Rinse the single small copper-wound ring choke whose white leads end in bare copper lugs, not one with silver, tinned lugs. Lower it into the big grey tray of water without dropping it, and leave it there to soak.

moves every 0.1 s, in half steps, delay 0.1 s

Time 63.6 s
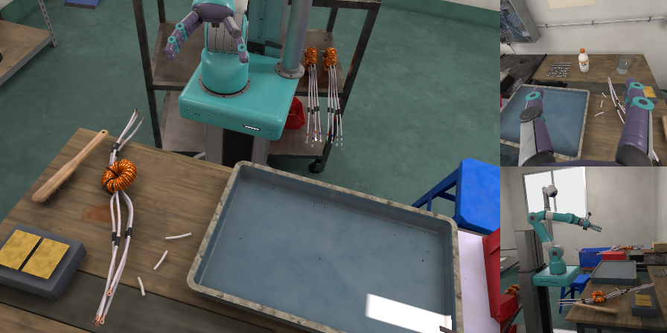C550 R486596392493539408401506510106t500437622i510562623m490562623e494569509

hold
R496504501501500504500
R491512502504498507500
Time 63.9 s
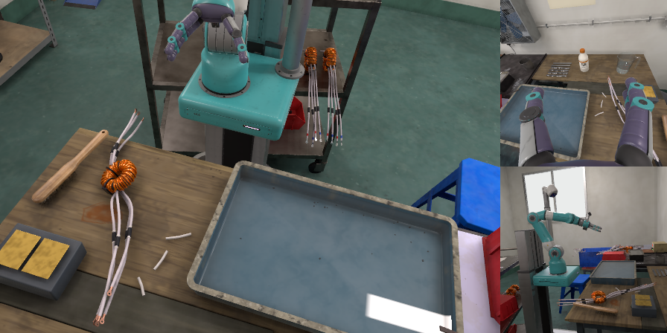C550 R486596392493539408401506510106t500437622i510562623m490562623e494569509

R485520504506498510500
R480528507507498515500
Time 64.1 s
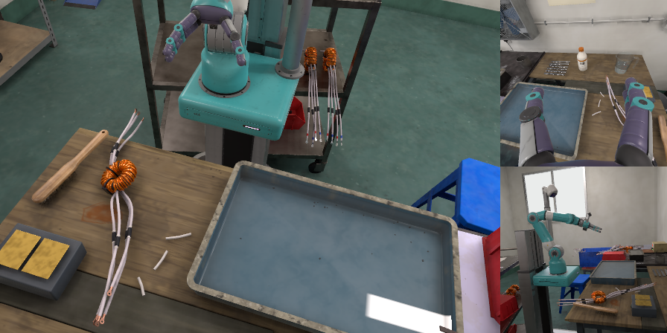C550 R484598392492540409400502509106t500437622i510562623m490562623e495569509

R477532506510498518500
R474534506513496518500
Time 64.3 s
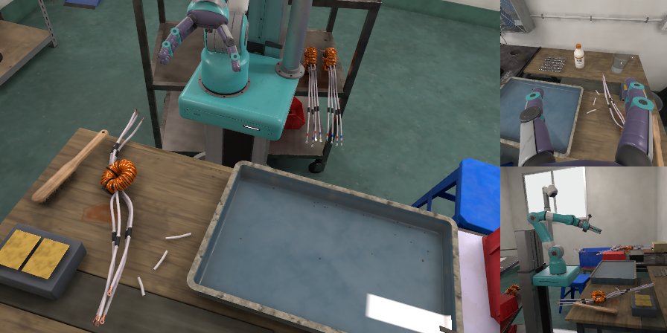C550 R482601393490542410400496509106t500437622i510562623m490562623e496569509

R474534506513496518500
R475532505511494517500
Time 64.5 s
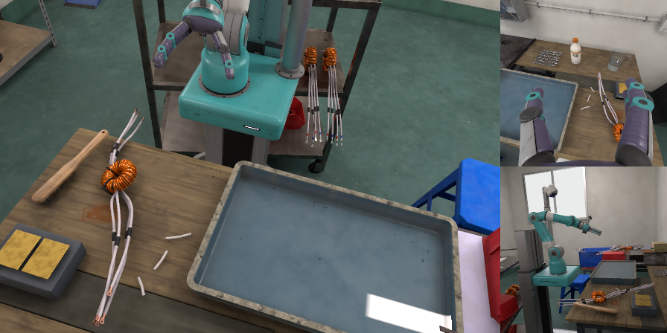C550 R479605393489545412401489507106t500437622i510562623m490562623e498569508

R475530505513494515500
R477530506514492517500
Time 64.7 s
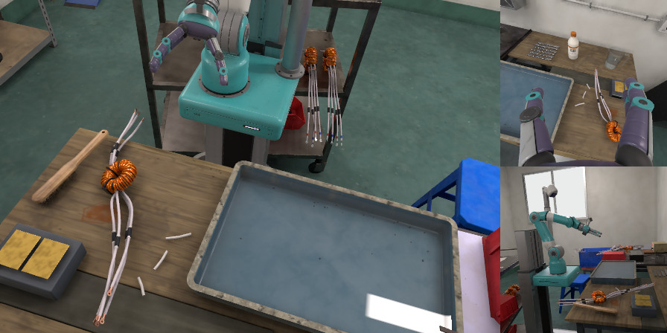C550 R477608394488548413402483504106t500437622i510562623m490562623e499568506

R477530506514490517500
R477528506513490515500
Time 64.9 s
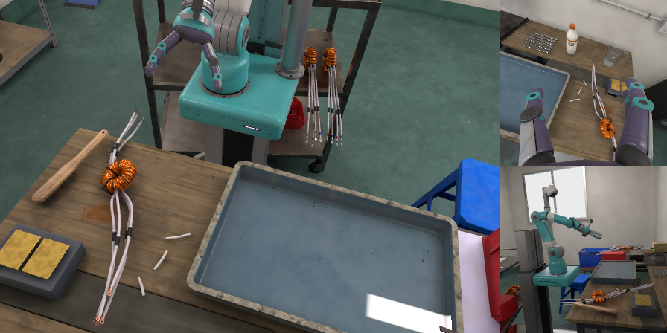C550 R475612395488552415403476500106t500437622i510562623m490562623e501568504

R478528505513488513500
R478528505513486513500
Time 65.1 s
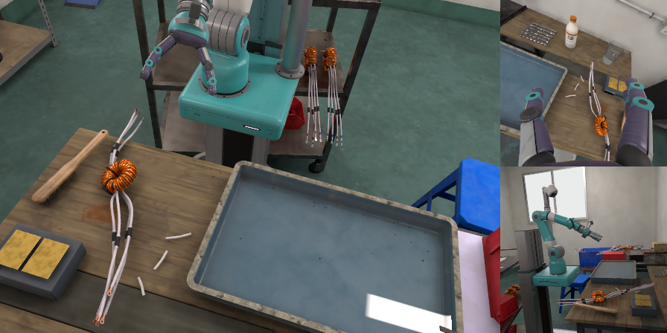C550 R472615395488555417404472495106t500437622i510562623m490562623e502567502

R477528506512484514500
R478528505510482512500
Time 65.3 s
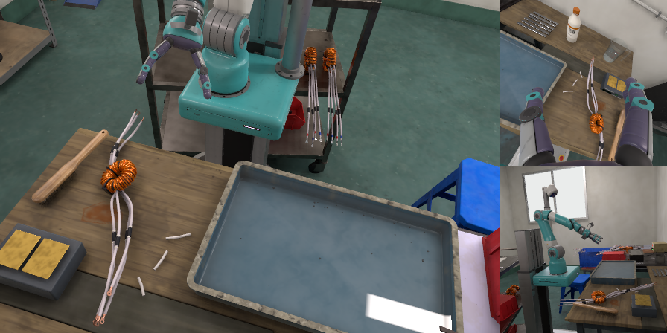C550 R470618396490558419406468488106t500437622i510562623m490562623e503566499

R478528505509480514500
R478528505509480514500
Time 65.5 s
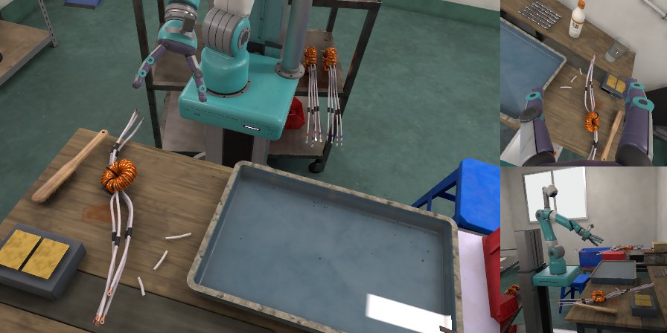C550 R468621396493561421409464481106t500437622i510562623m490562623e504565496

R477528506509478514500
R477528506507474515500
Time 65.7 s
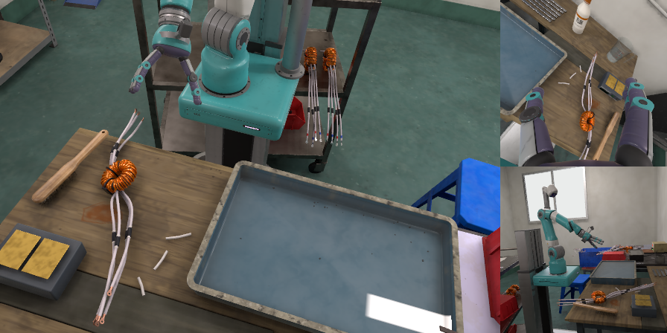C550 R466624397496563422412460472106t500437622i510562623m490562623e503564492

R478528505504472515500
R478528505504472515500
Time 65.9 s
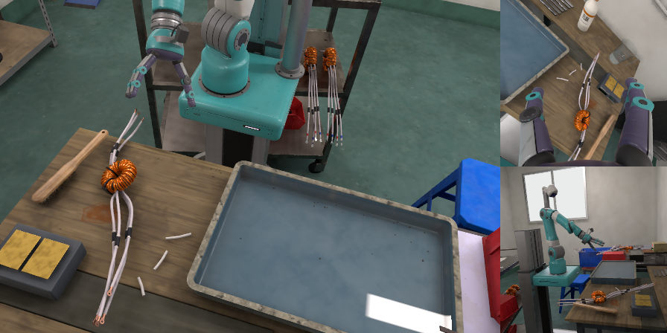C550 R463627398500564423418456463106t500437622i510562623m490562623e502563488

R475530505503470516500
R475530505503468516500
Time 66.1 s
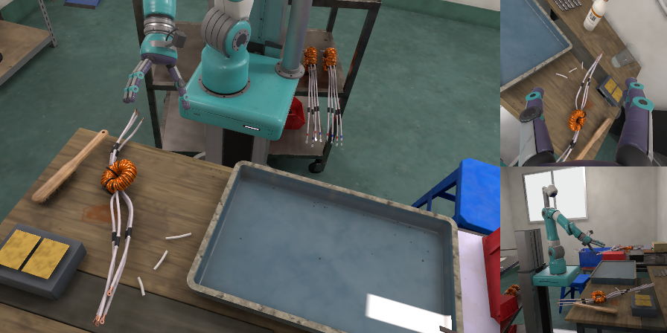C550 R461630398505565424425453454106t500437622i510562623m490562623e500562483

R477530506503468516500
R480528507504468517500
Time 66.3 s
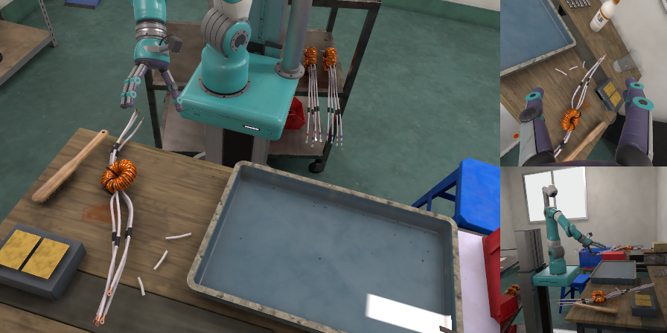C550 R458633399510566426434449445106t500437622i510562623m490562623e496561479

R478526505503468519500
R478528505501468517500
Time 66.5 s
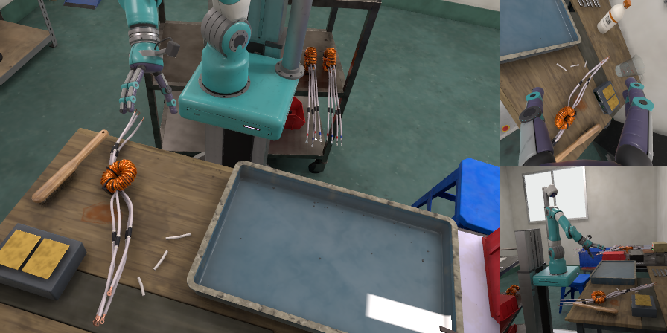C550 R456636400515568428444445437106t500437622i510562623m490562623e492561475

R478528505503468516500
R480526504503468516500
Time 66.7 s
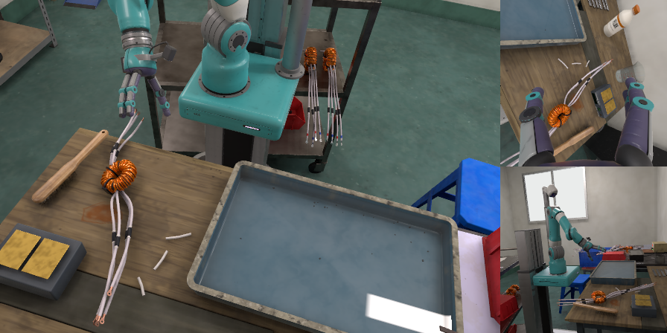C550 R454639400519569430456443431106t500437622i510562623m490562623e487561472

R480526504501468517500
R481526505503470519500
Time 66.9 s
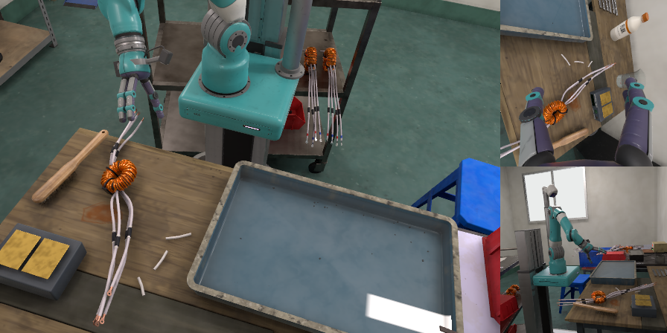C550 R452642401523571433468441426106t500437622i510562623m490562623e483562469

R481526505503470519500
R480524504503468519500
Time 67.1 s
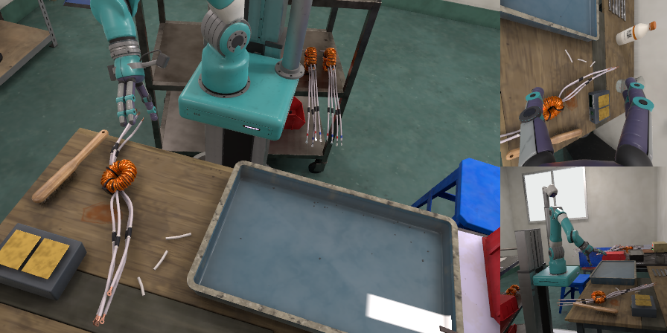C550 R450645401526573437481440423106t500437622i510562623m490562623e479563466

R480524504503470519500
R481524503503470519500
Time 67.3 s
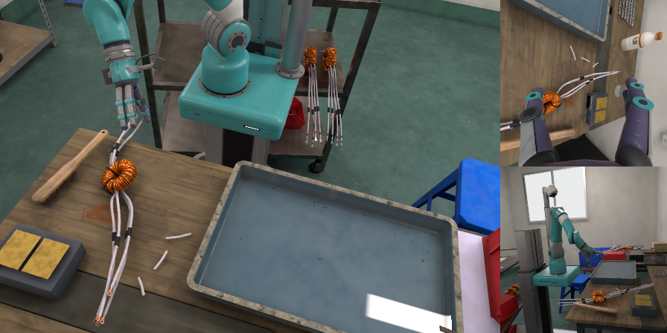C550 R448648402528575440495439421106t500437622i510562623m490562623e476564464

R481526505503470519500
R478530505505470519500
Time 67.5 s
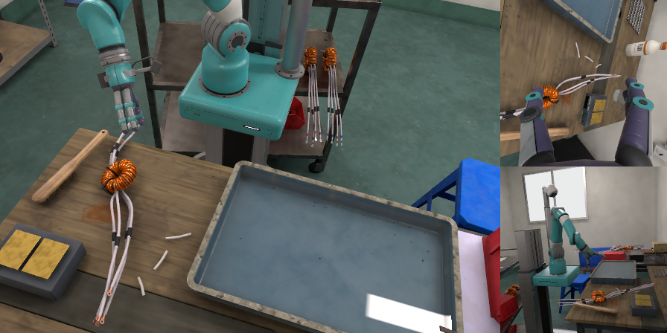C550 R446650402530578444508440421106t500437622i510562623m490562623e473565462

R474534506505472519500
R470540507505472522500
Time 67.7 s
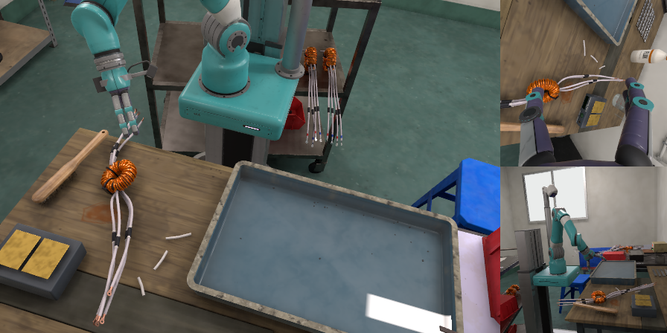C550 R443654403530581449521442421106t500437622i510562623m490562623e470566460

R465548508505472522500
R461552509505472522500
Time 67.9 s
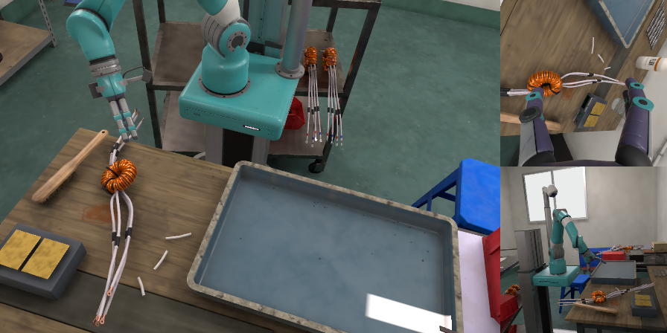C550 R440658404529584453534446423106t500437622i510562623m490562623e466568458

R461554509506472523500
R462552511506474523500
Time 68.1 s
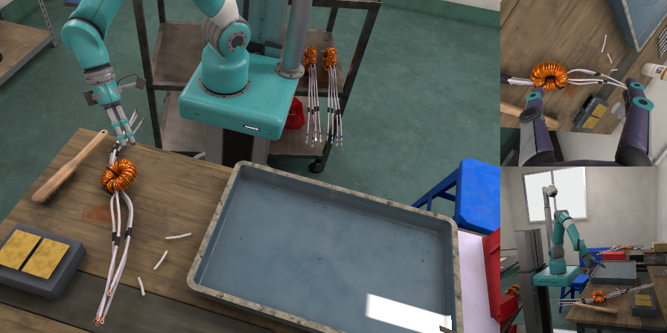C550 R435664405527587458546450427106t500437622i510562623m490562623e462570456

R464550510506474523500
R464548510505474522500
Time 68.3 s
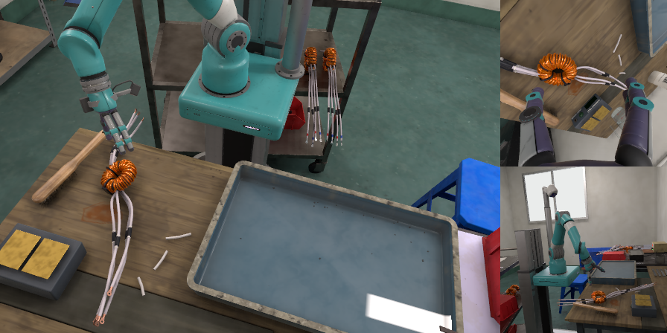C550 R431670406523590462557456431106t500437622i510562623m490562623e458573453

R468546509505476519500
R471542509504480517500
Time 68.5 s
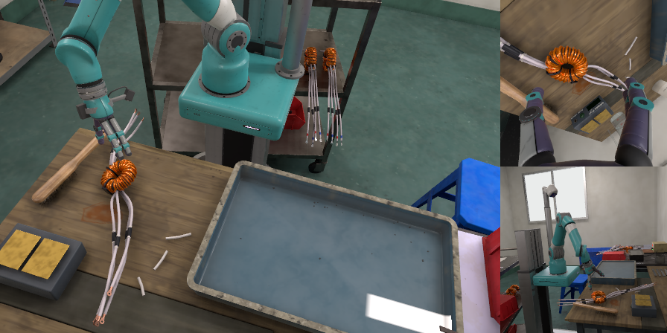C550 R427675407520592466567462436106t500437622i510562623m490562623e455575451

R477532506504484515500
R485520504502488512500
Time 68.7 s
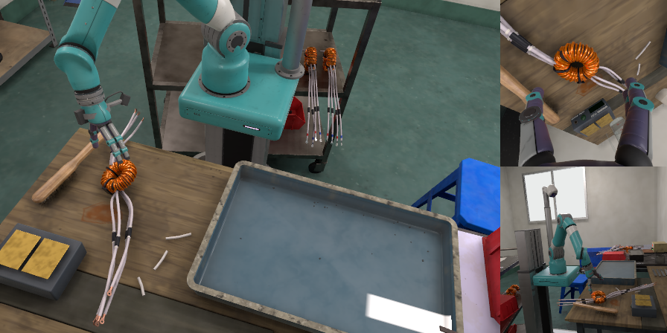C550 R424680408517593469573467441106t500437622i510562623m490562623e452578450

R493512501501494507500
R496504501
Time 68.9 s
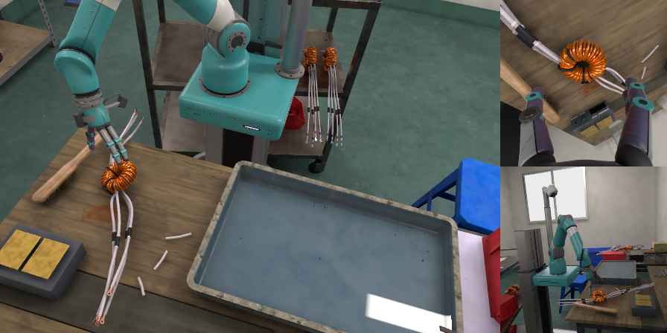C550 R423682408515594470577470444106t500437622i510562623m490562623e451579449

hold
hold
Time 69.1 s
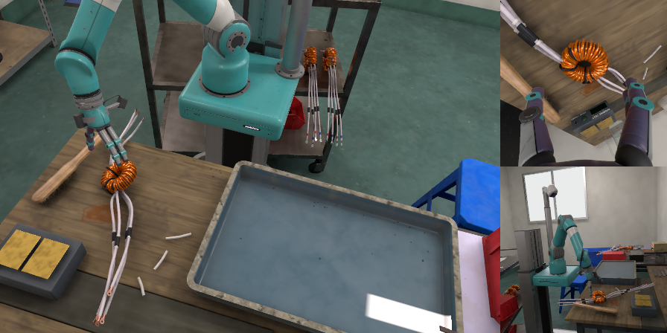C550 R423682408514594470577470444106t500437622i510562623m490562623e451579449

R502502499
R506518495502500499500
R509534489505502496500
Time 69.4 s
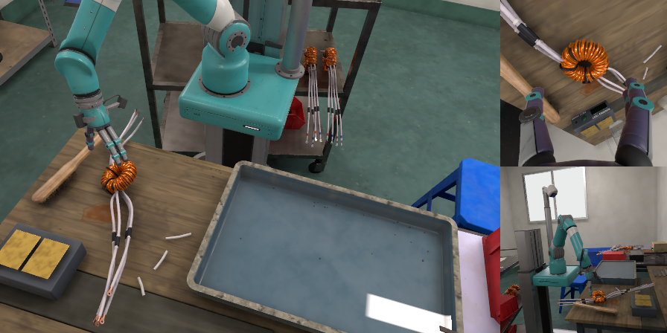C550 R423682408514594470577470444106t500437622i510562623m490562623e451579449

R511546488505502496500
R511548488502502496500
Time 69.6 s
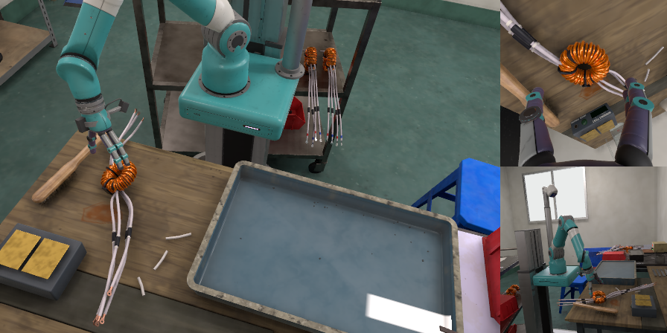C550 R424686407515595471576470443106t500437622i510562623m490562623e450581447

R511546488
R508540488
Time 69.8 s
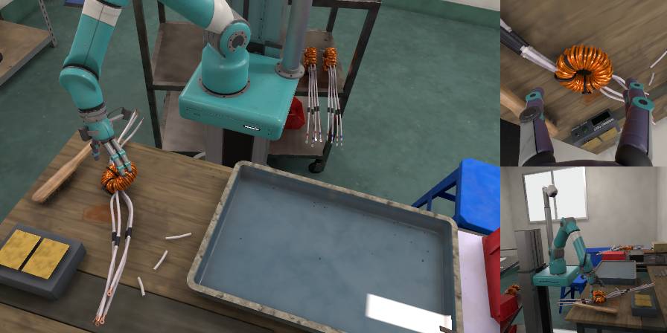C550 R425691406517595472575469442106t500437622i510562623m490562623e448584444

R506532492
R506524495
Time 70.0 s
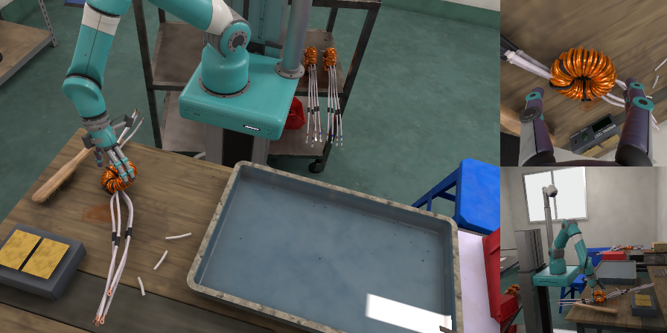C550 R426695405517594472575469442106t500437622i510562623m490562623e446587442

R505520496
R503518495
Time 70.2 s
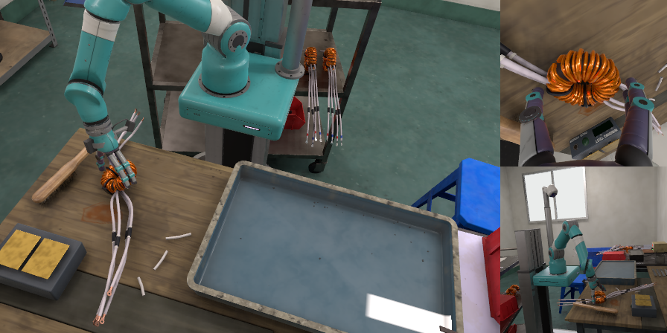C550 R427698404517594472575469442106t500437622i510562623m490562623e445589441

hold
hold
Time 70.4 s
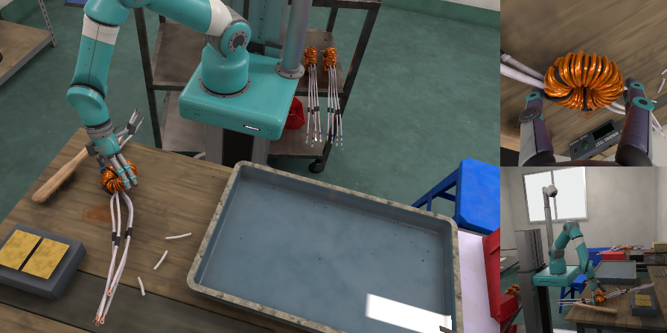C550 R427700404517594472575469442106t500437622i510562623m490562623e445590440

hold
Rt500504500i500496500m500496500
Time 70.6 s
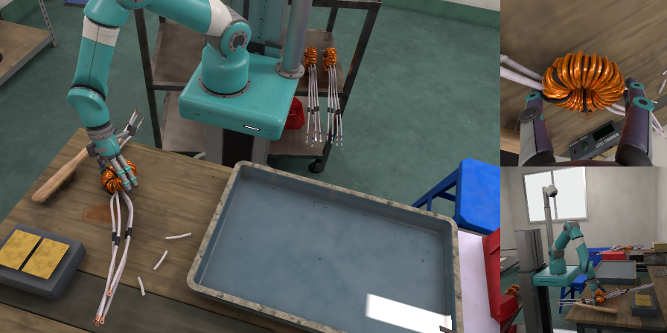C550 R427700403517595472575469442106t500436622i510562623m490562623e445590440

Rt500505500i500495500m500495500
Rt500505500
Rt500504500i500496500m500496500
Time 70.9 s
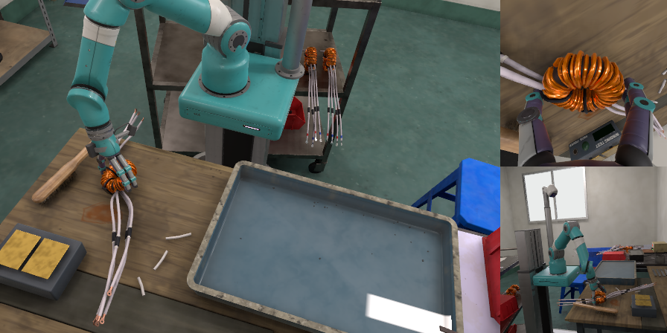C550 R427700403517595472575469442105t500440622i510559624m490559624e445590440

Rt500504500i500496500m500496500
Ri500496500m500496500
Rt500503500i500496500m500496500
Rt500503500i500496500m500496500
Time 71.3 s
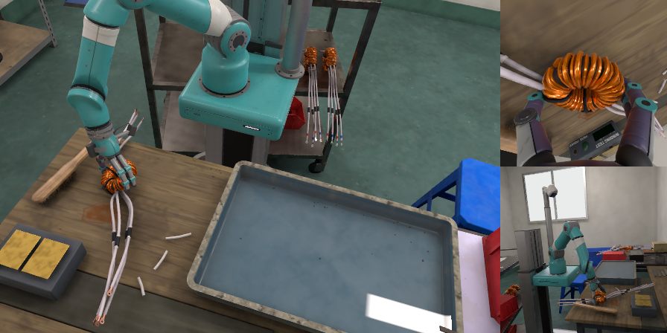C550 R427700403517594472575469442094t500445622i510553624m490553624e445590440

Rt500503500i500501500m500496500
Rt500503500m500496500
Rt500499500i500499500m500501500
Rt500513502i500488502m500490501
Rt500529500i500476501m500478500
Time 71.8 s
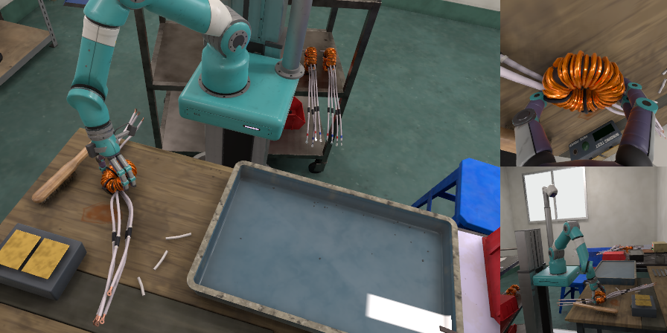C550 R427700403517594472575469442089t500448623i510552623m490550624e445590440

Rt500541496i500467500m500468499
hold
Rt500540495i500466499m500468498
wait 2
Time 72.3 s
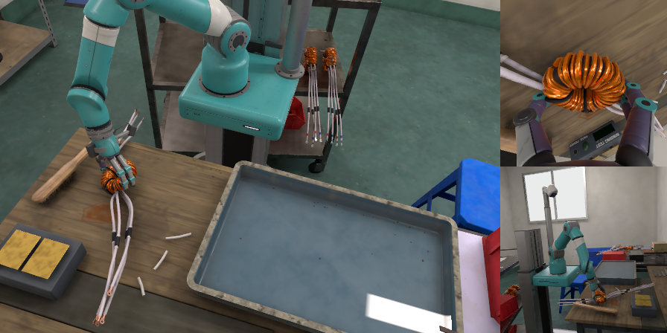C550 R427701403517594472575469442085t500450623i510551624m490548623e444590440

hold
R500486500
R500472500
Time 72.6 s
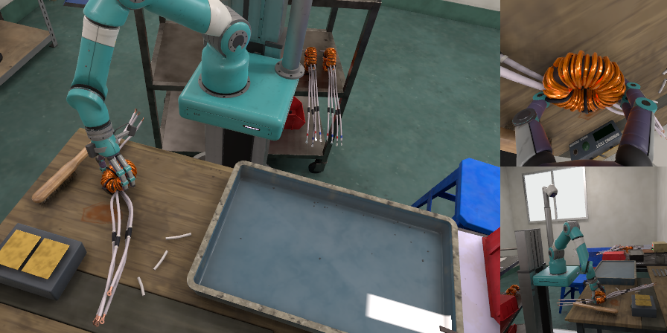C550 R427700404517594472575469442085t500450623i510551624m490548624e444590440

R500458500
R501444502500500500500
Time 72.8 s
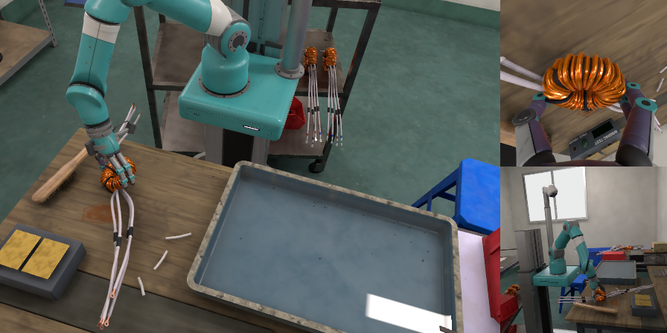C550 R427697403517595472575470442085t500450623i510551624m490548624e445589440

R500432500
R500428500
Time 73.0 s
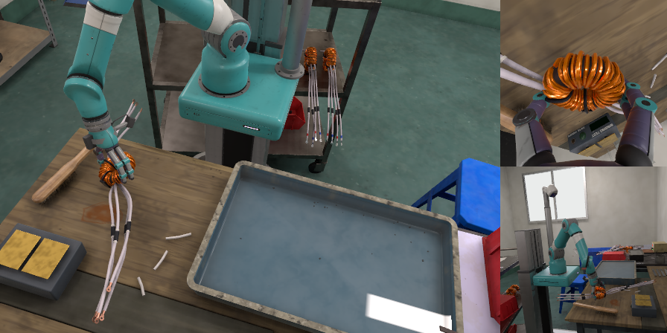C550 R427691404517595473575470442085t500450623i510551624m490548624e448585442

R498434501
R498446501
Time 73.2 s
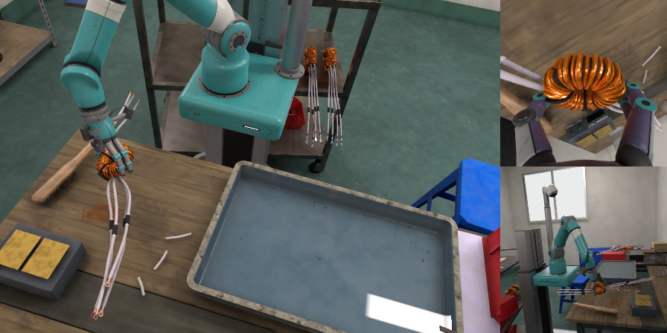C550 R427684404516595473575470441085t500450623i510551624m490548624e451581444

R497466500
hold
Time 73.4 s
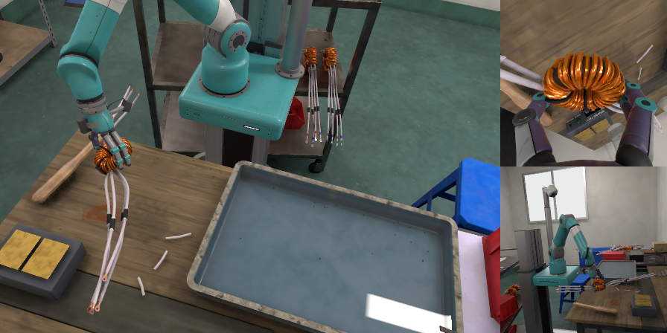C550 R427679404516595473575470441085t500450623i510551624m490548624e454578446

R500496500
hold
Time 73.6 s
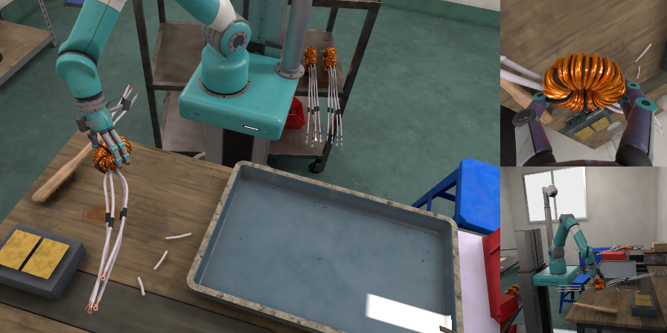C550 R427679403517595473575470441085t500450623i510551624m490548624e454578447

R503494497
R511486483499506498500
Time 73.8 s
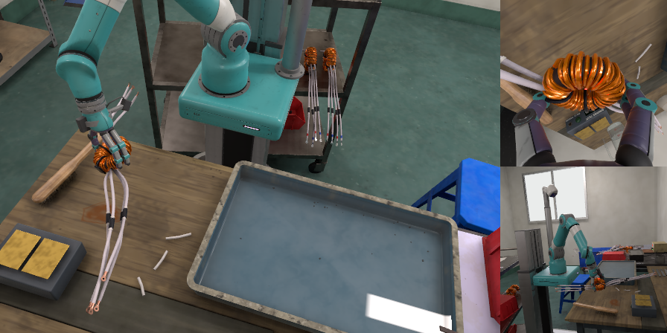C550 R427679403517595473575470441085t500450623i510551624m490548624e454578446

R522478464499512498500
R535470442497516500500
